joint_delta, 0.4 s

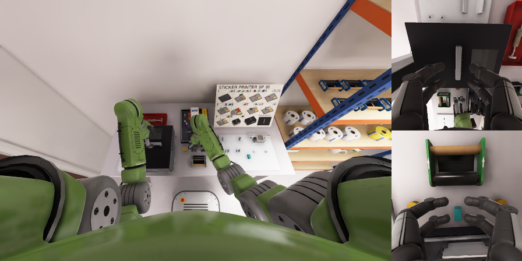R joints -25 7 16 71 136 133 66, 421 -18 20, -20 0 -98, -1 100 0, 26, tips 18 -21 131, 18 21 131, -18 20 131, -18 -21 131. L joints 10 -37 79 72 118 151 -72, 409 253 187, 0 0 -100, 100 0 0, 46, tips 18 31 147, 18 -31 147, -18 -31 146, -18 31 147. Torso joints 847. Base. Head 0 60. Camera 99 1 827, 50 0 -87, 0 -100 0

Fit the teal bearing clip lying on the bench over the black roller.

R498503488496515477516500t500500500i500500500m500500500r500500500 L500500500500500500500501t500499500i500500499m500500500r500500500 B500500500
